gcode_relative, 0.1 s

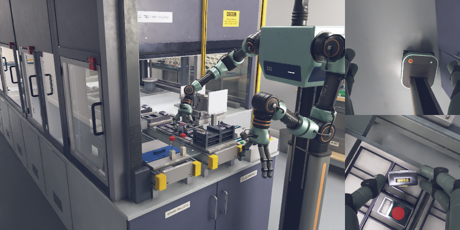R 375 -512 210, 38 34 -86, 69 -72 2, 48, tips 0 -33 146, 12 32 147, -12 32 147. L 428 230 310, 13 1 -99, 2 -100 0, 126, tips 0 75 145, 12 -74 147, -12 -74 147. Base. Camera 1089 1023 798, -38 -88 -29, -92 39 0

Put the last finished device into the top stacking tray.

T1 G91 G1 X-0.3 Y-0.1 Z0.8 A-2.4 B3.0 C0.0 S48.3
